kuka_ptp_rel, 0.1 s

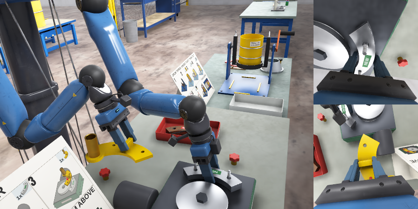R joints -40 5 127 -9 -110 -163, 421 22 174, 39 12 -91, 30 -95 0, 38. L joints -9 26 80 -7 -91 25, 640 158 76, 26 8 -96, -31 95 0, 48. Torso joints 736. Base. Camera 981 -409 657, -62 64 -46, 74 67 -7

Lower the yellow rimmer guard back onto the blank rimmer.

R: PTP_REL {A1 -0.09, A2 -0.03, A3 0.09, A4 -0.06, A5 -0.04, A6 0.04}
R: GRIP(0.0)
L: PTP_REL {A1 0.04, A2 -0.13, A3 0.31, A4 0.01, A5 -0.14, A6 -0.05}
L: GRIP(56.3)
